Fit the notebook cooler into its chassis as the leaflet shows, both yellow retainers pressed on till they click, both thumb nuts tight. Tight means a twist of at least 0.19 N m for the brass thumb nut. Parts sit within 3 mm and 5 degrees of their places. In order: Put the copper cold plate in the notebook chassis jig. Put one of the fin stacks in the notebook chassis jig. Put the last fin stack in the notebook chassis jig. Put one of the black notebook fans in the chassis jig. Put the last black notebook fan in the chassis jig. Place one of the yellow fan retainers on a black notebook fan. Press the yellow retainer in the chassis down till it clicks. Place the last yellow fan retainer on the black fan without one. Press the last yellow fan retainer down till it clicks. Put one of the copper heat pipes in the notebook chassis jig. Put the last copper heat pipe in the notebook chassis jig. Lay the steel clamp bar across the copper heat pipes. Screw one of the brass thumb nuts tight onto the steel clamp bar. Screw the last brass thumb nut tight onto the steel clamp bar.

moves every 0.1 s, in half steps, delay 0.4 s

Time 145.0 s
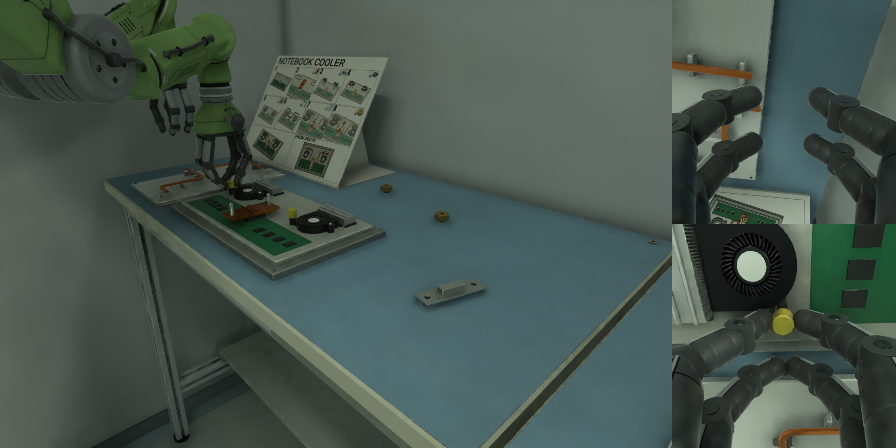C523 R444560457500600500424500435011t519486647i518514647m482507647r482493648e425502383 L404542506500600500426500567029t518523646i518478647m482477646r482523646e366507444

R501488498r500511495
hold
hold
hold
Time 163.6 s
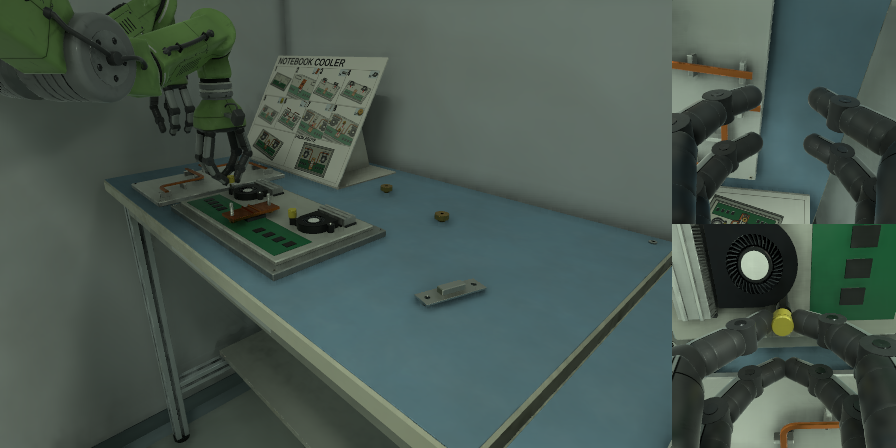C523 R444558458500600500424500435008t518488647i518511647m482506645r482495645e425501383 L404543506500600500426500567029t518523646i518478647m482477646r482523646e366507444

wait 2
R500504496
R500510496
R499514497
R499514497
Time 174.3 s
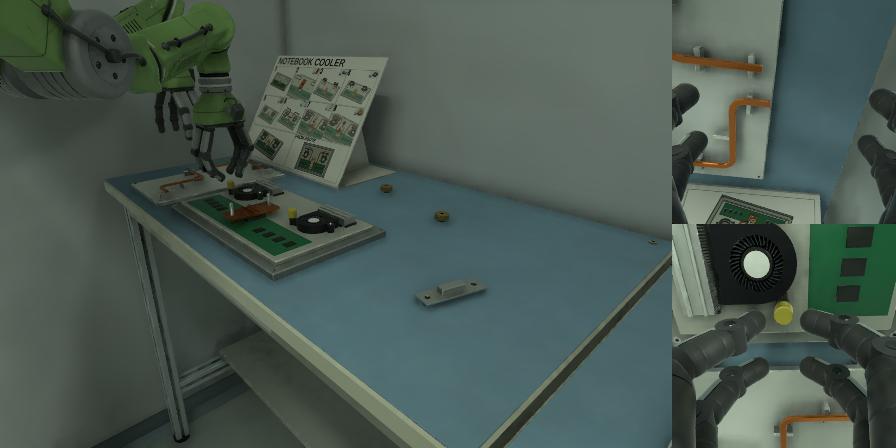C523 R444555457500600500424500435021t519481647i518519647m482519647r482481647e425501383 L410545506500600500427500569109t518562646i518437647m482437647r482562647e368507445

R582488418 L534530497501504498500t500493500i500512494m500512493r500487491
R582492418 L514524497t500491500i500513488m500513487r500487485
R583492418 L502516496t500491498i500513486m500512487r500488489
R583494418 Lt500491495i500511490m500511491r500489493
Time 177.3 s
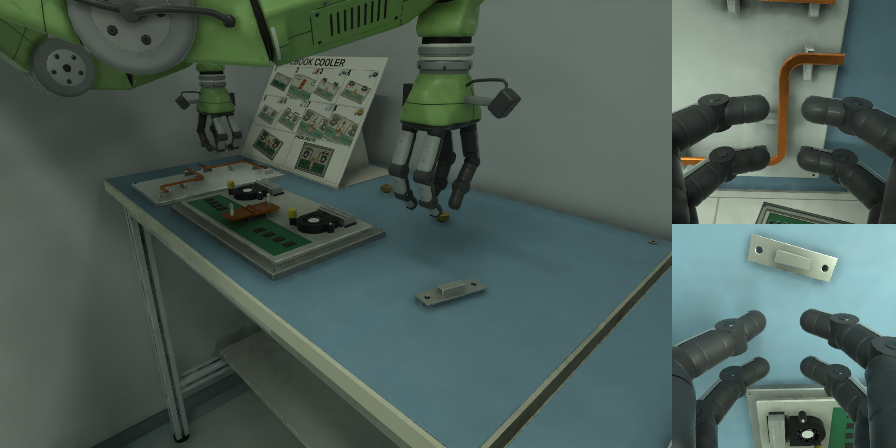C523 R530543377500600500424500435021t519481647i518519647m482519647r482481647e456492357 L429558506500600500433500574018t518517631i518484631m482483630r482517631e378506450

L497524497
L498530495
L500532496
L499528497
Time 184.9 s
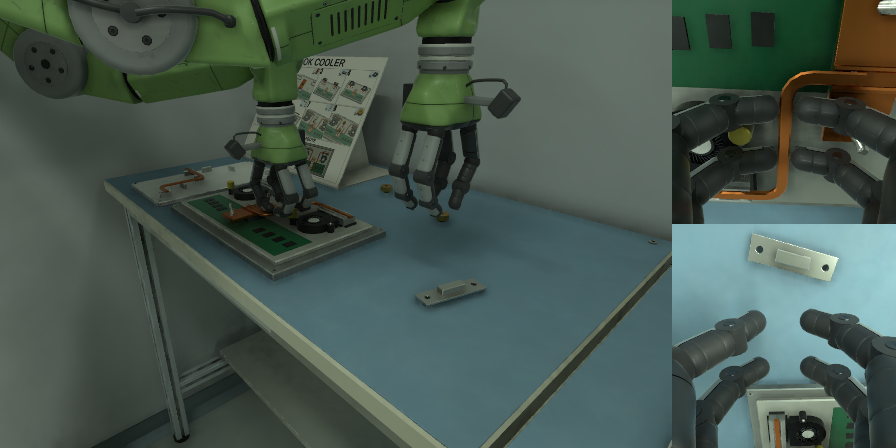C523 R530543377500600500424500435021t519481647i518519647m482519647r482481647e456492357 L477564420501600500433501575009t518514630i518488630m482488630r482513631e399504421

L497482501
L495470502
L489460506502500501500
L469462521
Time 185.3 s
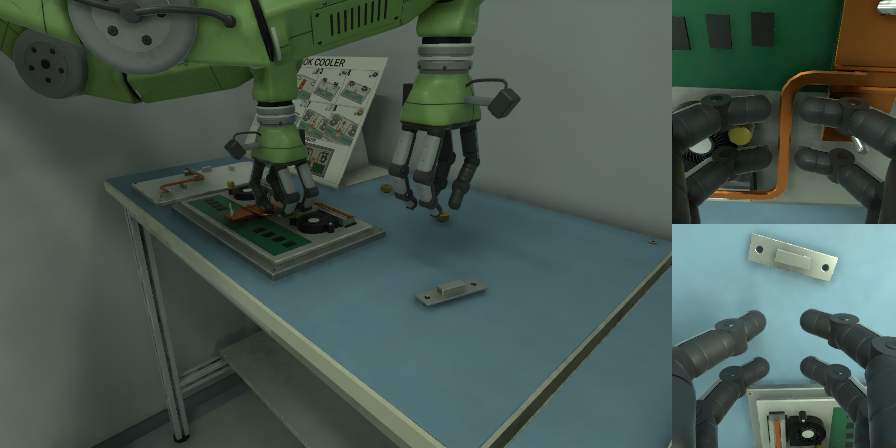C523 R530543377500600500424500435021t519481647i518519647m482519647r482481647e456492357 L477564420501600500433501575014t518515630i518485630m482485631r482515631e399504421

L448472539
L428482556
L417488566499502502500
L411494568
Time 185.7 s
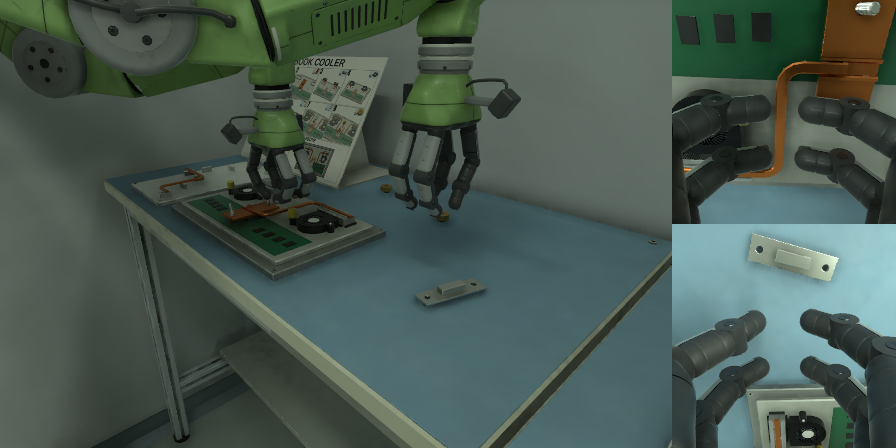C523 R530543377500600500424500435021t519481647i518519647m482519647r482481647e456492357 L476557420502600500433501575015t518516630i518485630m482485631r482515631e398503421

L411496568
L411498568
L409500569
L409500569
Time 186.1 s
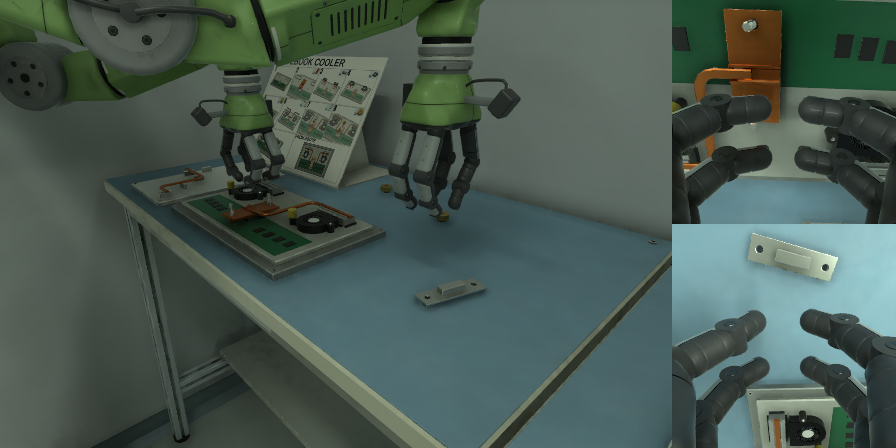C523 R530543377500600500424500435021t519481647i518519647m482519647r482481647e456492357 L461553433502600500434501575015t518516630i518485630m482485631r482515631e387508424

L409498569
L411500568
L411502568500502504500
L418504564
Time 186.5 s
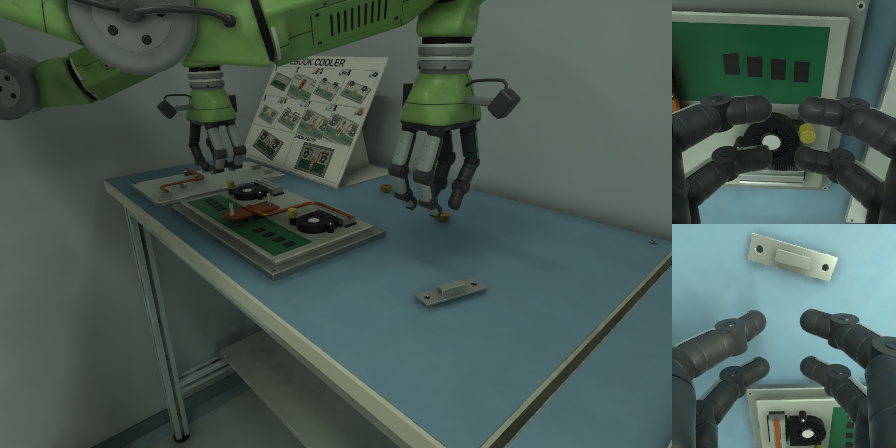C523 R530543377500600500424500435021t519481647i518519647m482519647r482481647e456492357 L442553447502600500434502575015t518516630i518485630m482485631r482515631e372512427

L425506557
L442514543
L461520529
L478520516
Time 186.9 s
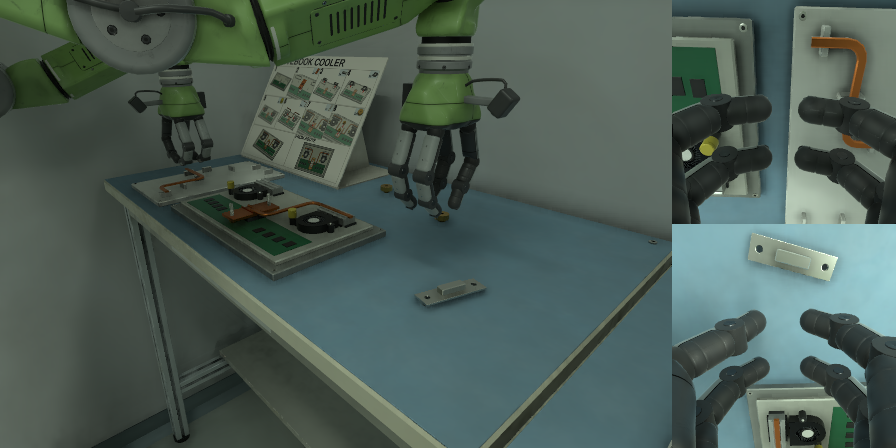C523 R530543377500600500424500435021t519481647i518519647m482519647r482481647e456492357 L424553461501600499435502576015t518516630i518485630m482485631r482515631e360513426

L491518505
hold
hold
L498500499
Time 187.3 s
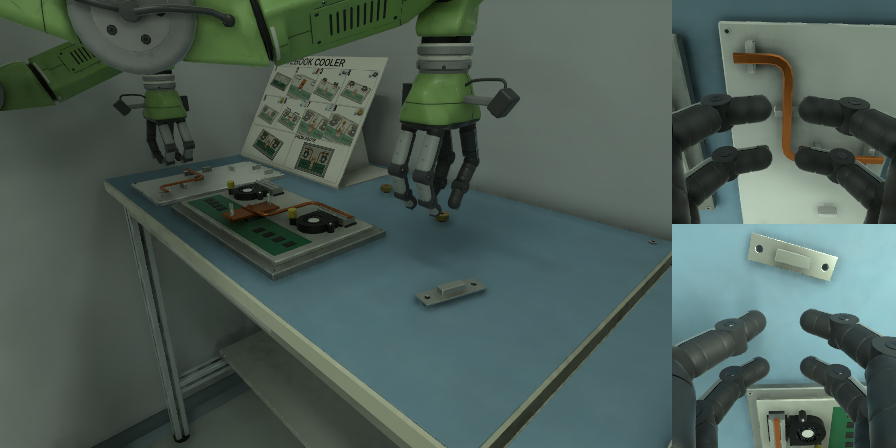C523 R530543377500600500424500435021t519481647i518519647m482519647r482481647e456492357 L414556469501600499435501576015t518516630i518485630m482485631r482515631e355513424

hold
hold
L498504499
L498512499
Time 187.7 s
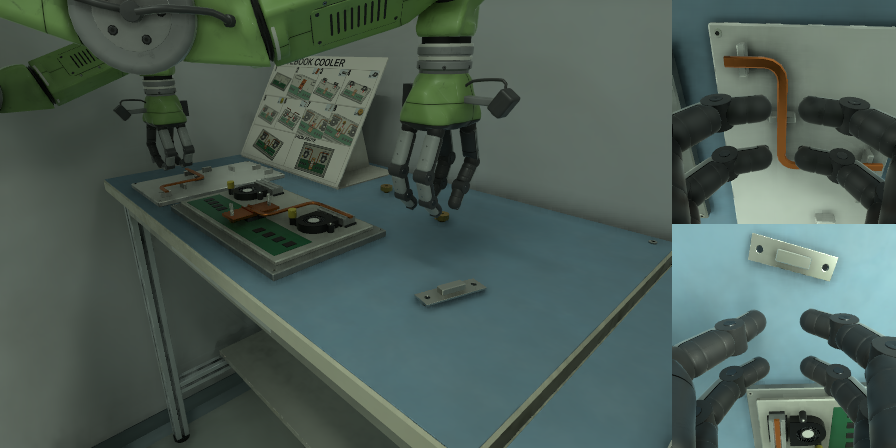C523 R530543377500600500424500435021t519481647i518519647m482519647r482481647e456492357 L413558470500600499435500576015t518516630i518485630m482485631r482515631e354514424

L499522497503500499500
L498532495
L497532497
L498528499
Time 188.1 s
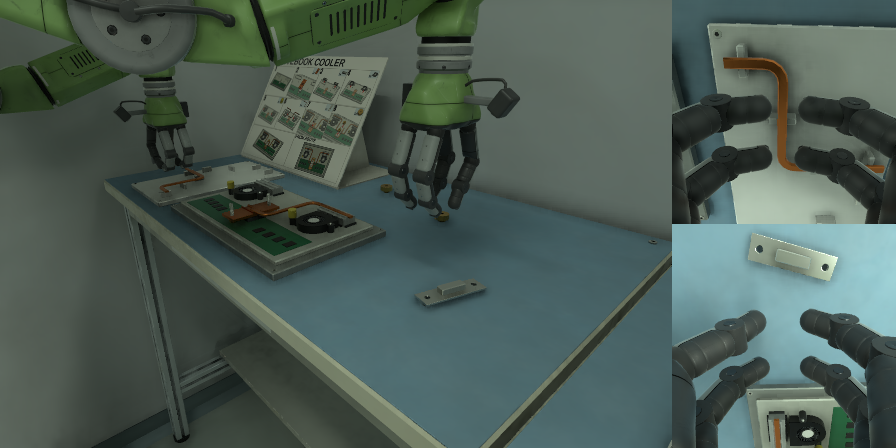C523 R530543377500600500424500435021t519481647i518519647m482519647r482481647e456492357 L413559470500600499435500576015t518516630i518485630m482485631r482515631e354514423

L498520499
L498512499
hold
hold
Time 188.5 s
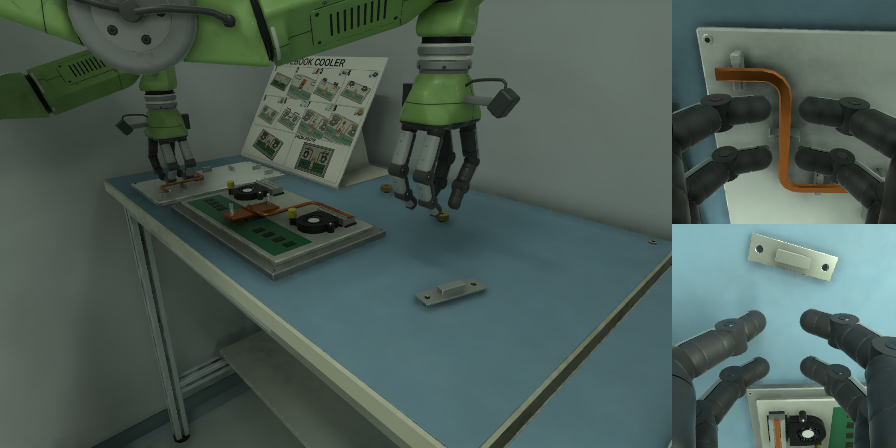C523 R530543377500600500424500435021t519481647i518519647m482519647r482481647e456492357 L413565469500600501435500576015t518516630i518485630m482485631r482515631e353515422

Lt500497500i500502500m500502500r500498500
Lt500495500i500505500m500505500r500495500
Lt500495500
Lt500496500i500505500m500505500r500495500
Lt500497500i500505500m500504500r500495500
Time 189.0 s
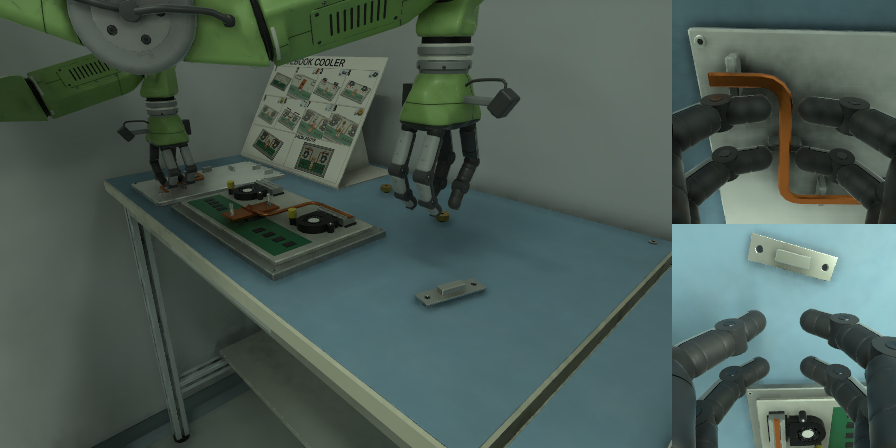C523 R530543377500600500424500435021t519481647i518519647m482519647r482481647e456492357 L414567469500600501435500576015t518515630i518485630m482485630r482515630e353516422

Lt500497500i500505500m500504500
Lt500500499i500502499m500502499r500498499
Lt500499498i500505497m500505497r500495497
Li500505496
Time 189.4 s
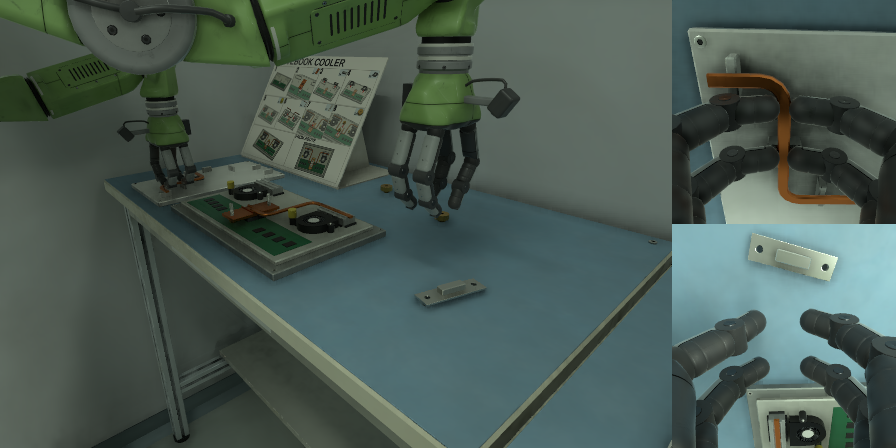C523 R530543377500600500424500435021t519481647i518519647m482519647r482481647e456492357 L414567469501600501435500576004t518510630i518490631m482490630r482510630e353516422

Li500504497
hold
L498498499
L498492499
